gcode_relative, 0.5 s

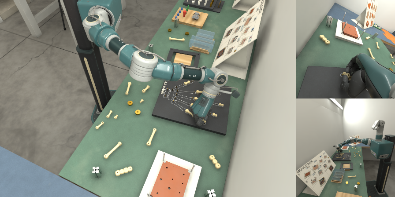R 604 -429 26, 15 -10 -98, -57 -82 0, 0, tips 18 35 107, 19 55 108, 6 44 67, -10 42 60, -21 41 54. Base. Camera 439 -959 877, -10 59 -80, 99 16 -1

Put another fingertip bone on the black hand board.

G91 G1 X-0.1 Y-0.2 Z-1.8 A3.3 B4.7 C-0.5 S0.0
